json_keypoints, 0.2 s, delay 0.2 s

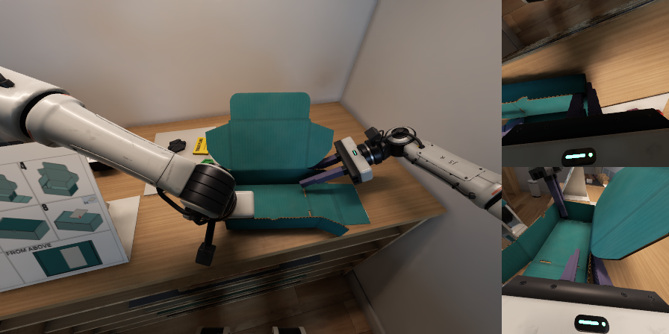R 503 -154 43, -7 87 -49, 100 7 -1, 28. L 385 60 33, 34 1 -94, -3 100 0, 9. Base. Head 0 49. Camera 148 0 497, 66 0 -75, 0 -100 0
{"right": {"points": [511.5, -258.3, 102.5, 479.2, -155.9, 43.7, 526.9, -152.4, 43.1]}, "left": {"points": [344.9, 59.5, 146.0, 384.8, 74.8, 33.0, 385.6, 46.1, 33.0]}, "base": [0.0, 0.0, 0.000], "head": [0.001, 0.849]}

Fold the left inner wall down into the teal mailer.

{"right": {"points": [514.2, -335.0, 150.1, 496.3, -232.0, 90.2, 516.3, -230.8, 89.7]}, "left": {"points": [344.7, 59.4, 145.0, 385.4, 73.3, 32.3, 386.2, 47.5, 32.3]}}
